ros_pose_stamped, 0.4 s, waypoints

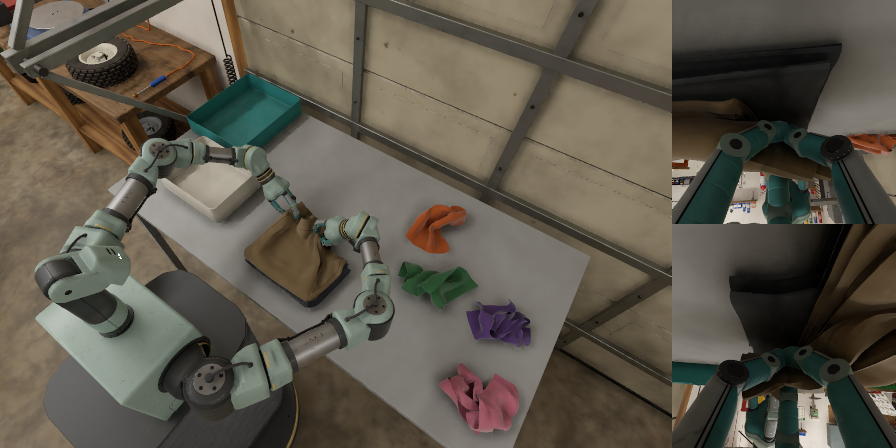R 594 -61 894, 1 67 -74, -90 33 28, 1, tips 0 -5 148, 6 2 147, -9 11 147. L 609 62 890, -1 -67 -74, 92 30 -27, 1, tips 0 5 147, 6 1 147, -6 -12 149. Base. Camera 66 -499 1959, 46 33 -83, 58 -82 0
right_pose: {position: {x: 0.5935, y: -0.0608, z: 0.8940}, orientation: {x: -0.495, y: 0.790, z: 0.303, w: 0.197}}
right_gripper: {position: 0.0010}
right_thumb: {thumb_x: 0.0000, thumb_y: -0.0046, thumb_z: 0.1476}
right_index: {index_x: 0.0059, index_y: 0.0021, index_z: 0.1474}
right_middle: {middle_x: -0.0093, middle_y: 0.0111, middle_z: 0.1471}
left_pose: {position: {x: 0.6085, y: 0.0624, z: 0.8902}, orientation: {x: 0.511, y: 0.781, z: -0.302, w: 0.194}}
left_gripper: {position: 0.0006}
left_thumb: {thumb_x: 0.0000, thumb_y: 0.0053, thumb_z: 0.1473}
left_index: {index_x: 0.0063, index_y: 0.0014, index_z: 0.1467}
left_middle: {middle_x: -0.0063, middle_y: -0.0115, middle_z: 0.1489}
base: {forward: 0.0000, left: 0.0000, turn_left: 0.000}

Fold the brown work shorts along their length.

right_pose: {position: {x: 0.5934, y: -0.0614, z: 0.8925}, orientation: {x: -0.496, y: 0.792, z: 0.299, w: 0.195}}
right_gripper: {position: 0.0000}
right_thumb: {thumb_x: 0.0000, thumb_y: 0.0083, thumb_z: 0.1403}
right_index: {index_x: -0.0087, index_y: -0.0054, index_z: 0.1377}
right_middle: {middle_x: 0.0029, middle_y: -0.0017, middle_z: 0.1387}
left_pose: {position: {x: 0.6096, y: 0.0621, z: 0.8896}, orientation: {x: 0.510, y: 0.783, z: -0.301, w: 0.191}}
left_gripper: {position: 0.0019}
left_thumb: {thumb_x: 0.0000, thumb_y: -0.0068, thumb_z: 0.1408}
left_index: {index_x: -0.0093, index_y: 0.0054, index_z: 0.1378}
left_middle: {middle_x: 0.0087, middle_y: 0.0049, middle_z: 0.1379}
